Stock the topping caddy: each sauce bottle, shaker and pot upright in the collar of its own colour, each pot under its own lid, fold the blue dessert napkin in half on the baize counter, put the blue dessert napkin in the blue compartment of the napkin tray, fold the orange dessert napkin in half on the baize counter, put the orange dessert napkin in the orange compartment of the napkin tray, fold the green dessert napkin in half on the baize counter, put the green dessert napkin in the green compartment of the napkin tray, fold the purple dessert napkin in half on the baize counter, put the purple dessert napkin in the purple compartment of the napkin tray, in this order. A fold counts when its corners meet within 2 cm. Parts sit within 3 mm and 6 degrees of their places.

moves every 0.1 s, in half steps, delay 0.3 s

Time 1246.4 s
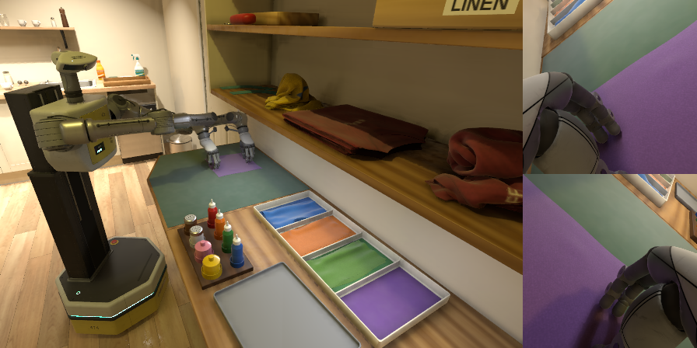C527 R436673607500600500557500418040t514523634i525578635m507579635r489543571e392597551 L479673630500600499450501586039t514477634i525422635m507421635r489456571e384636665

Lt500499500
Rm501500501
hold
Ri500501501
Rt500503500i500499500m500499500 Lt500498500i500501500m500501500
Rt501506500i500495500m500495500 L498506498t501495500i500505500m500505500
Rt501509500i500492500m500492500 Lt501491500i500508500m500508500
Rt502512500i500490500m500489500 Lt502488500i500511500m500511500
Rt501509498i500497499m500497499 Lt501493499i500503500m500502500
Rt502523493i499490497m499491496r500500498 L498506496t502478494i499508498m499508497r500500497
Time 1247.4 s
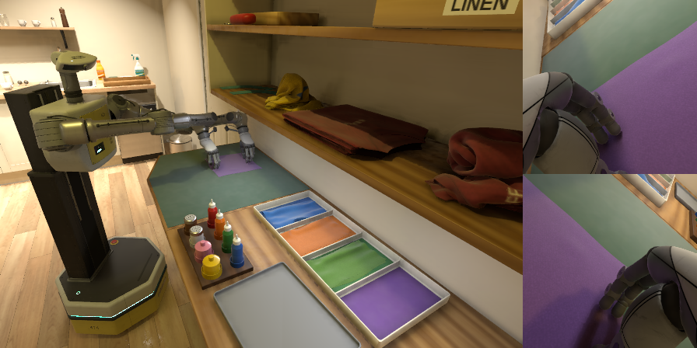C527 R436673607500600500557500418034t514524635i526574636m507575635r489543571e392597551 L479673630500600499449501586035t514477634i526425635m507426635r489456571e384636665

R502504496t504535487i498485495m499486494r500500497 Lt504465488i498514495m499514494
Rt504533487i498484495m499485494r500500497 L498504496t504465486i498516494m499516493r500500497
Rt501518492r500500497 Lt501480491i498512496r500500497
R496500500t501516493i498490497m500492497r500500497 Lt500485493m500507497r500500497
R496502498t500514494m500493498r500500497 L496502500t500487495m500505499r500500497
